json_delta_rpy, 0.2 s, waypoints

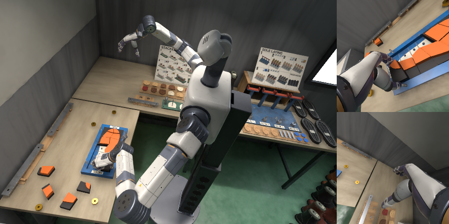R 538 -317 432, 0 0 -100, 100 0 0, 96, tips 15 -12 123, 21 106 124, 4 106 125, -13 107 122, -28 104 102. L 446 237 52, 1 0 -100, -99 -17 -1, 57, tips 15 -10 124, 24 -84 125, 5 -79 125, -10 -43 56, -22 -42 51. Camera 127 777 1066, 6 -73 -68, -96 -24 16

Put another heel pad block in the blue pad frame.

{"right": {"position": {"x": -0.2, "y": -0.3, "z": 0.0}}, "left": {"position": {"x": 0.1, "y": -0.5, "z": -2.0}, "rotation": {"roll": 0.0, "pitch": -0.1, "yaw": 0.0}, "grip": 0.44, "thumb": {"thumb_x": 0.8, "thumb_y": -18.0, "thumb_z": -2.0}, "index": {"index_x": -0.3, "index_y": 6.1, "index_z": -0.1}, "middle": {"middle_x": -0.2, "middle_y": 10.9, "middle_z": -2.8}, "ring": {"ring_x": -0.2, "ring_y": -0.3, "ring_z": -0.1}, "little": {"little_x": 0.4, "little_y": 0.0, "little_z": -0.1}}}
